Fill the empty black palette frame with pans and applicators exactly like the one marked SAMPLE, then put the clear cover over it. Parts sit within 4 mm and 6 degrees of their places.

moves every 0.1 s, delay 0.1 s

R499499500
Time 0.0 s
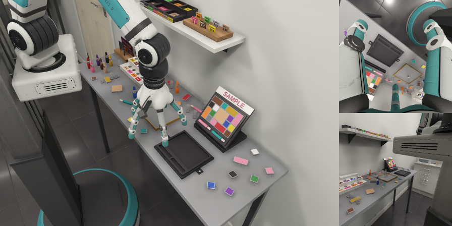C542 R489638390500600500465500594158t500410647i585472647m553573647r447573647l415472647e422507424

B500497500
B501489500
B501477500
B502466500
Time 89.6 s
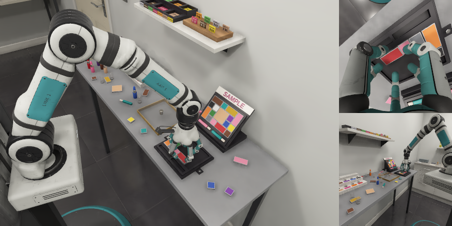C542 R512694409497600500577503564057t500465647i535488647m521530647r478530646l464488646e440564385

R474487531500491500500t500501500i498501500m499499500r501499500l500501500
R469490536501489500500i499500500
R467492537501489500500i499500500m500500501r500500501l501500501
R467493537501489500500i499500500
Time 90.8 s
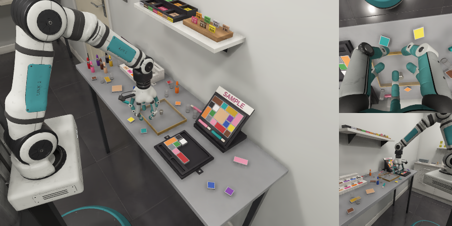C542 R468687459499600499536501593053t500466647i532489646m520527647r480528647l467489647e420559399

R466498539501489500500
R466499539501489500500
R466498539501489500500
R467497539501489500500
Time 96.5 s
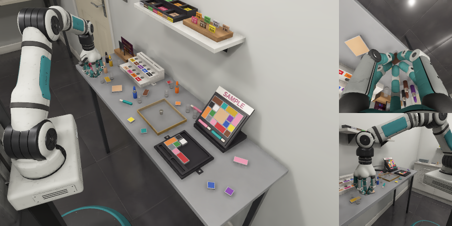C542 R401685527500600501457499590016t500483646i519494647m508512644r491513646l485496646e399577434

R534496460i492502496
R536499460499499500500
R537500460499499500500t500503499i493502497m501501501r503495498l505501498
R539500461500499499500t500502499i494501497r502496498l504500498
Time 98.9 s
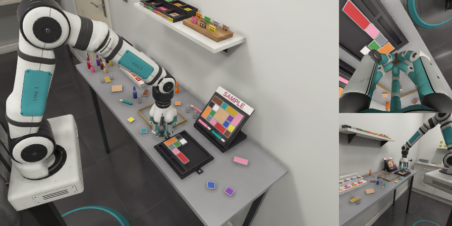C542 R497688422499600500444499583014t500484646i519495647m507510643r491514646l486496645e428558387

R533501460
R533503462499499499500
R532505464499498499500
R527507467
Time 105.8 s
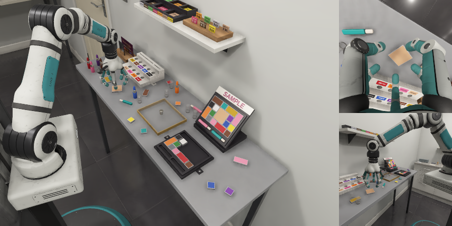C542 R426691522500600499484501599076t500454647i544486647m527537647r473537647l456486646e409579434

R496503511
R498501504
hold
hold
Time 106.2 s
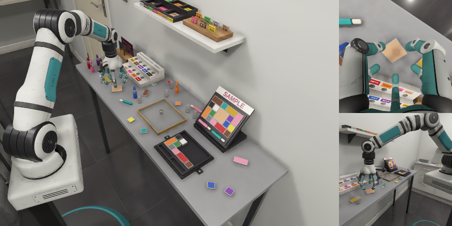C542 R425693526500600500483500598076t500454647i544486647m527537647r473537647l456486646e409581437

hold
hold
hold
R500498498
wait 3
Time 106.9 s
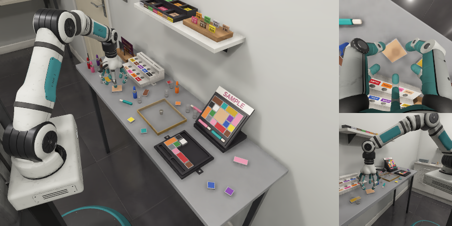C542 R426692525500600500483500598076t500454647i544486647m527537647r473537647l456486646e409581436

R500509499t500501500i499500500m499500500l501500500
R500518499500499499500
R500520499
R499515499t500502500i498500500m499498500r501498500l501501500
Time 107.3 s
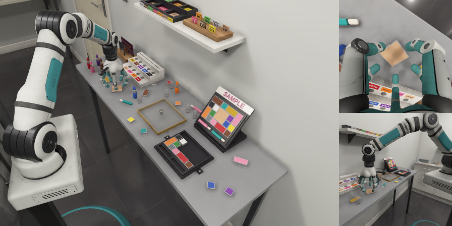C542 R426699526500600500482500598075t500455647i543486647m526537647r473537647l457486646e410584439

R500511498t500505500i495502500m497496500r503496500l504502500
R500506499t500505500m497496500r503496500
Rt500505500i495502500m497496500r503496500l504501500
Rt500505500i495501500m497496500r503496500l504501500
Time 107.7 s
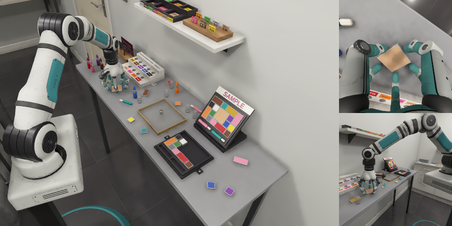C542 R426702526500600500482500598065t500460647i538488647m524533647r476533647l461487646e410585440

R500499499t500505500i495501500m497496500r503496500l504501500
Rt500505500i495501500m497496500r503496500l504501500
Rt500501500i495502500m497496500r503496500l504501500
Ri495502500m501500500r500500499l504501500
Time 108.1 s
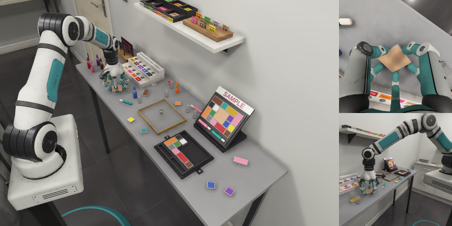C542 R426702526500600500482500598057t500463647i533489647m521530647r479530647l466489646e410585440

Ri500500499m501500500l504501501
Rt500500499i501500499l504501500
Rt500504499i495502498m497495498r502496499l502501499
Rt500507498i489504497m494491497r505492498l506502497
Rl507502497
Ri492502498m496493498
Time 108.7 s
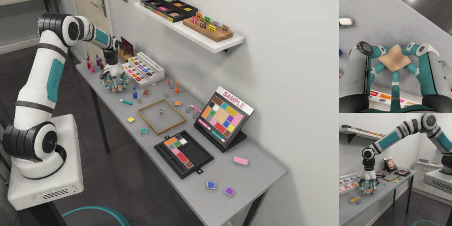C542 R426702526500600500482500598053t500465646i531490646m519528646r480528646l468490646e410585440

Rt500504499i493502498m497494498r504495498
Ri492503497m497493498r504494498l507502498
R500501498t500502499
R501495496
R502487492
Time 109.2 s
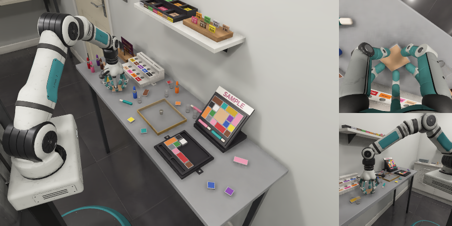C542 R426702526500600500482500598047t500468645i530490646m518526646r482526645l469489646e410585440

R506478485
R510473476t500504499i492502497
R516474466
R520478460
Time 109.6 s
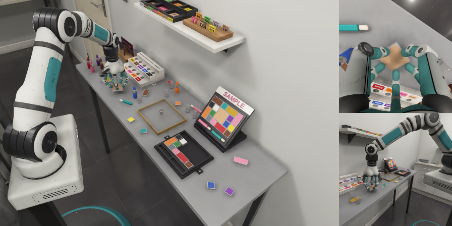C542 R430693518500600500482500598046t500467646i530491646m517525646r483525645l469490646e411575430

R523482457500498500500
R525485457500496500500
R528490457499495500500
R531495456499494500500
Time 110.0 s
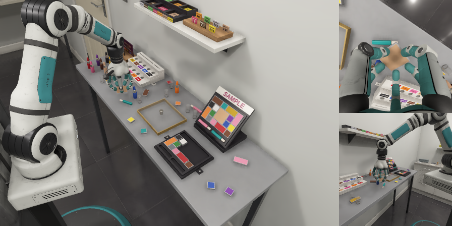C542 R441686499500600501478499598046t500467646i530491646m517525646r483525645l469490646e413566417

R533499458499493500500
R535501460499493500500
R535501460499493500500
R535500459500492499500
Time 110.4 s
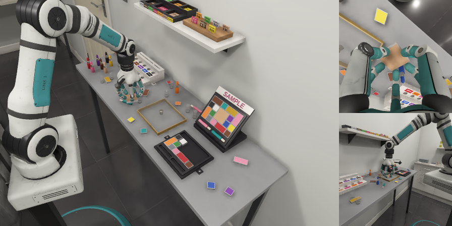C542 R456686481499600500468500595046t500467646i530491646m517525646r483525645l469490646e418562408

R535499459500492499500
R536498461500493500500
R537500463499494500500
R537501463499494499500
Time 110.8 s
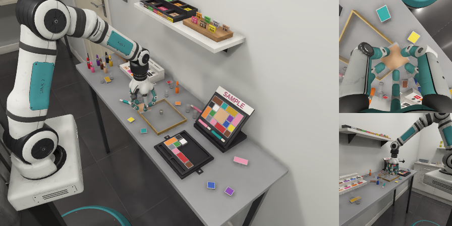C542 R472686464499600501457499590046t500467646i529491646m517525646r483525645l469490646e423560401

R536501462500494499500
R535500461500495499500
R535500461499495499500
R535502461499495499500
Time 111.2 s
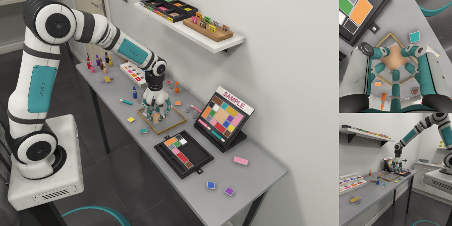C542 R489687448500600501449499586046t500467646i529491646m517525646r483525645l469490646e428561396

R535503461500496500500
R535503462500497500500
R535504463499497499500
R534507465499497499500
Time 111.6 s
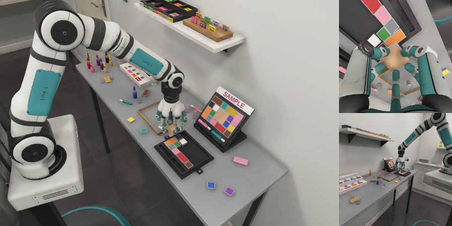C542 R505688431499600501444499583046t500467646i529491646m517525646r483525645l469490646e436563392

R529509469500497499500
R523510474
R516507482500499499500
R509504489
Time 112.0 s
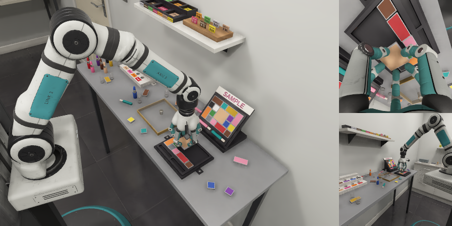C542 R517693419500600500441499581046t500467646i529491646m517525646r483525645l469490646e443567389

R503502495
hold
hold
hold
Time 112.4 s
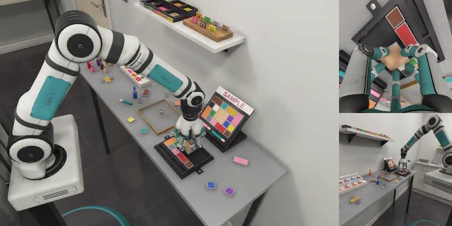C542 R519694417500600500441500581046t500467646i529491646m517525646r483525645l469490646e444567389

hold
R497503498499499499500
R495507498498499499500t500503499i494501498m499497498r500498499l505502498
R495508498499500499500t500502499i495501498l504502498
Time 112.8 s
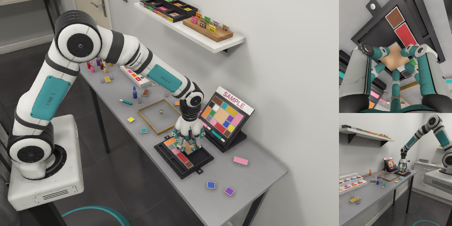C542 R518695417501600499440502580046t500467646i529491646m517525646r483525645l469490646e444567389

R497507498m500498499r499499499l504501498
R495505499t500501500i496501499r499499500l503501499
R493503499m501499500
R494501499t500499500i499500500m502500501r498501501l501500500
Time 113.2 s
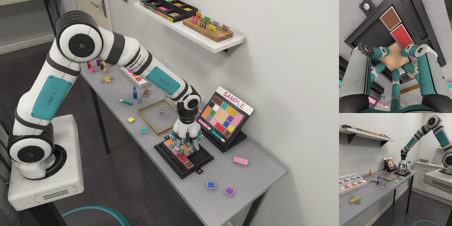C542 R516698417502600499440502580047t500467646i529491646m517525645r483525645l468490646e444567390

Rt500497500i504498500m504504501r496504501l498499500
R499499499t500495500i507497500m505506501r496506501l496498500
Rt500496501i507497501r496505501l496498500
hold
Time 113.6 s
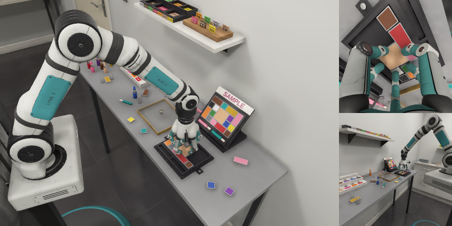C542 R515698417502600499440502580058t500463646i534489646m521530646r479530646l465489646e444567390

hold
Ri501500500
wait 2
R500493498
R501486496500502500500t500502500i498501500m499499500r501499500l501501500
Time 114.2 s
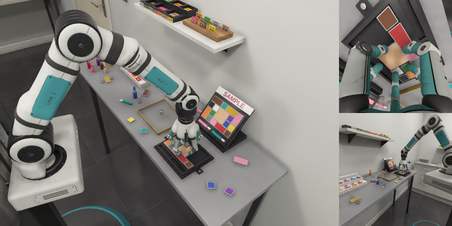C542 R515697417502600499440502580060t500462647i536488647m522531646r478531646l464488646e443567389

R505481489500505500500t500504500i496501500m498497500r502497500l504501500
R509479481500508500500t500504499i495502499m497496499r503496499l505502499
R514482474501512500500t500501500i499500500m500499500r500499500l501500500
R516489469501515501500t500501500
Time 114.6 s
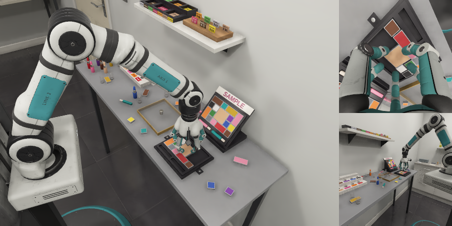C542 R520689410502600499451502587053t500466646i532489646m520528646r480528646l467489646e441565385

R519493466500517501500t500503499i496501499m498497499r502497499l503501499
R519495466500518500500t500501500i500500501m500500501r500500501l500500501
R518499466501517500500t500502499i497501499m498498499r502498499l502501499
R517503465501517500500t500498501i501500501m500501501r500501501l500500501
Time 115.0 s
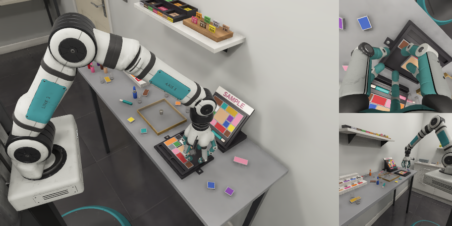C542 R528688395500600500475500597051t500467646i531490646m520527646r480527646l467489646e446566380

R518506464500517500500i501500500
R518507466500517500500
R516507471500515500500
R512506478500511500500
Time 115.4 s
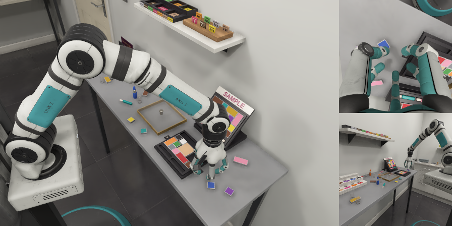C542 R536691381500600501500499600053t500466647i532489647m520528647r480528647l468489647e452571375

R508504485499508500500
R504502490499505500500
R501501495
hold
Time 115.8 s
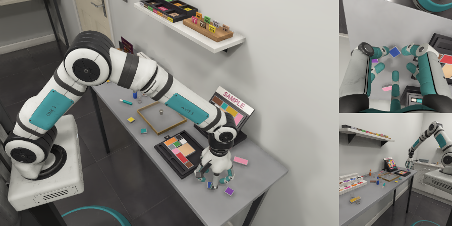C542 R539692376499600500508500600053t500466647i532489647m520528647r480528647l468489647e455573373

R500499499500500499500
R499499500
hold
R499501500t500503500i499501500m499498500r501498500l502501500
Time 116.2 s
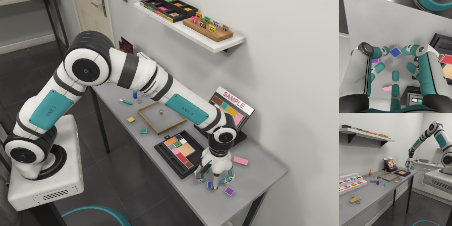C542 R539692376500600500509500600053t500466647i532489647m520528647r480528647l468489647e454572373

R500508500t500506500i495502500m497496500r503496500l505502500
R500516500m497495500r503496500l505502500
R500518501t500505500i495501500m497495500r503496500l505502500
R500516501t500505500i495501500m497495500r503495500l505501500
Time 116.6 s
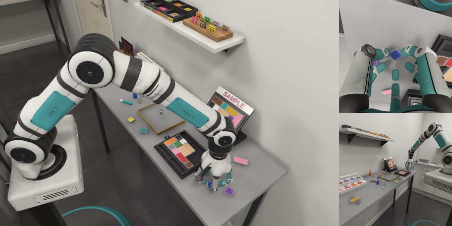C542 R539698376500600500508500600042t500472647i528491647m517524647r483524647l472491647e457575373

R499511500t500506500i495501500m497496500r503496500l505501500
R498507499t500506500i495502500m497496500r503495500l506502500
R498503499t500506500i495502500m496495500r503495500l506502500
Rt500506500i495502500r503495500l506502500
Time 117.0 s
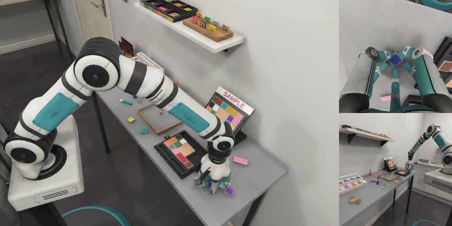C542 R539702376500600500508500600030t500479647i523493647m514519647r486519647l478493647e459576373

R499500500t500506500i495502500m496495500r504495500l506502500
Rt500500499i495502500m500499499r501500499l506502499
Rt500504498i498501499m498497498r503497498l503501499
Rt500507496i494502496m495493495r505493495l506502496
Rt500509496i492502495m494491495r506491495l508503495
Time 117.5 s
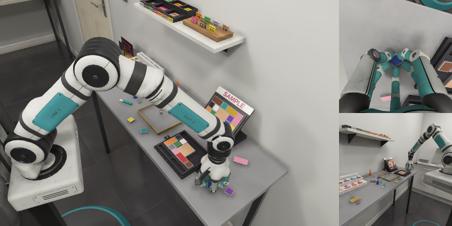C542 R539702376500600500508500600027t500480647i520494647m513518647r487518647l482494648e459576373

Rm495492496r504492496
Rm497493497r502494498l506501497
Rm497494497r504494497l506502497
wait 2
R499495499
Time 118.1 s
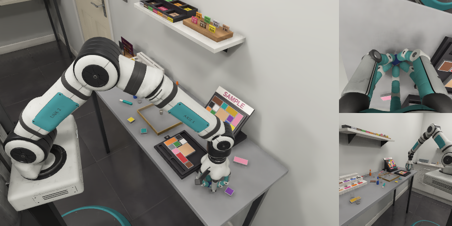C542 R539702376500600500508500600019t500485645i518494646m510515646r490515646l484495646e459576373

R498487501500498500500
R494477508500494500500
R489472517500489500500
R484473527500482500500
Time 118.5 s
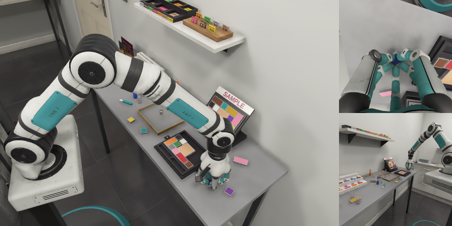C542 R538695379500600500502500600018t500484646i518494646m509514645r490515646l485496646e454572375

R478480534500475500500
R476492538500472500500
R476503538501472501500
R479510533501476501500
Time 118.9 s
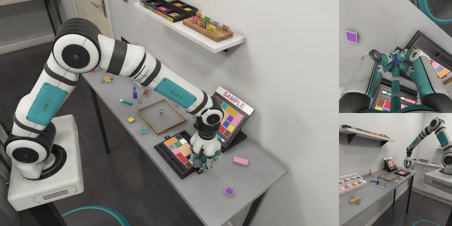C542 R528689394500600500465500594018t500484646i518494646m509514645r490515646l485496646e446567381

R484512526500481500500
R489508517500487500500
R493504510501492500500
R496501504
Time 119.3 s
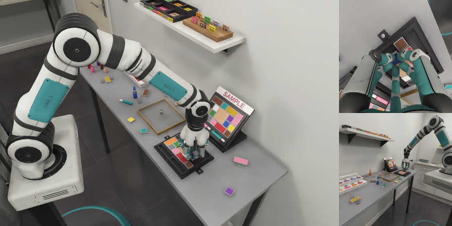C542 R522693405500600500442500581018t500484646i518494646m509514645r490515645l485496646e445567384

hold
hold
R500499499
R500500500
R499504501499500499500t500504499i495502498m499496499r502496498l505500498
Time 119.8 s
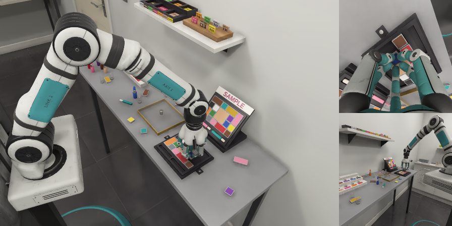C542 R522694406500600500441500580018t500484646i518494646m509514645r490515645l485496646e445567384

R499508501t500503499l504500498
R499509500499501499500i496501498
R499507500m499497498
R496504500l503500498
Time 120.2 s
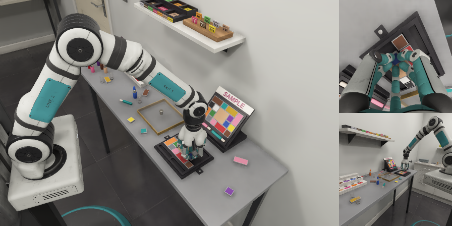C542 R521697406501600499441502581017t500484646i518495646m509514646r490514645l485496646e447568385

R494503501m500498499r501497499
Rt500500499i498500499m501499499r500499499l501500499
Rt500496500i502499500m503503501r498503501l496498501
R499499499t500493500i504498500m505505501r496505501l493497501
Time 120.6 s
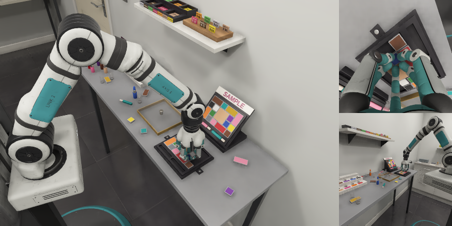C542 R520699407501600499441502581018t500483646i518494646m509514645r490514645l484496645e446568386

Ri505498501
Rm503503501
Rr498503501
hold
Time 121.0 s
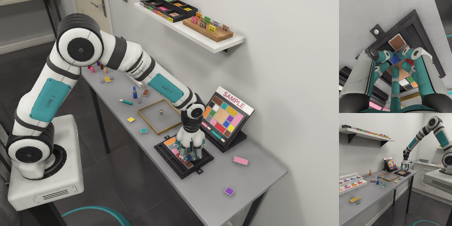C542 R520699407501600499441502581030t500477646i523492646m513518646r486519646l478493646e446568386

hold
Rm501501501
hold
R499500499
Rm501502501r499501501
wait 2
R498494501m502502501
R495488503500499500500t500498500i502500500m503504501r498503501l498499500
R488482510t500494500i505499500m504505500r497504500l495498500
